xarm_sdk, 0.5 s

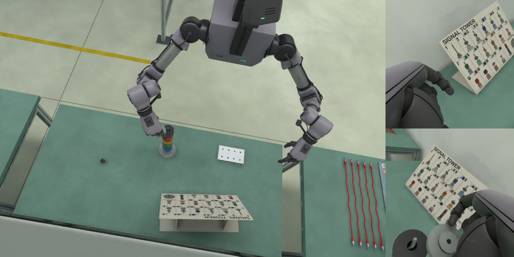R 489 -282 341, -12 15 -98, 84 55 -2, 31, tips 16 15 111, 24 77 112, 5 45 62, -12 43 56, -28 40 50. L 480 324 316, -8 -24 -97, -97 23 3, 48, tips 15 -3 124, 24 -90 126, 5 -43 74, -11 -40 66, -27 -38 59. Base. Camera 955 -165 1452, -42 3 -91, -15 98 10
right.set_servo_cartesian([488.6, -282.2, 341.0, -178.9, -11.3, 122.8])
right.set_gripper_position(276)
right.move_thumb(15.6, 15.1, 111.5)
right.move_index(23.6, 77.3, 111.9)
right.move_middle(5.0, 45.3, 62.3)
right.move_ring(-11.8, 42.9, 56.0)
right.move_little(-27.8, 40.3, 50.4)
left.set_servo_cartesian([480.2, 324.4, 315.6, 178.4, -14.7, -103.0])
left.set_gripper_position(427)
left.move_thumb(15.1, -3.2, 124.2)
left.move_index(24.4, -89.6, 125.7)
left.move_middle(5.0, -43.3, 74.3)
left.move_ring(-11.3, -40.2, 65.8)
left.move_little(-27.1, -37.8, 59.1)
base.move(0.0, 0.0, 0.0)

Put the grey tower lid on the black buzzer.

right.set_servo_cartesian([458.0, -250.0, 333.7, -178.7, -8.7, 122.7])
right.set_gripper_position(140)
right.move_thumb(16.6, 24.0, 110.0)
right.move_index(22.6, 68.8, 109.4)
right.move_middle(5.0, 45.3, 62.2)
right.move_ring(-11.7, 42.9, 55.9)
left.set_servo_cartesian([480.1, 324.6, 315.6, 178.4, -14.7, -103.0])
left.set_gripper_position(428)
left.move_thumb(15.2, -3.5, 124.2)
left.move_index(24.5, -89.3, 125.7)
left.move_middle(5.0, -43.3, 74.4)
left.move_ring(-11.5, -40.2, 65.1)
left.move_little(-27.3, -37.9, 58.9)
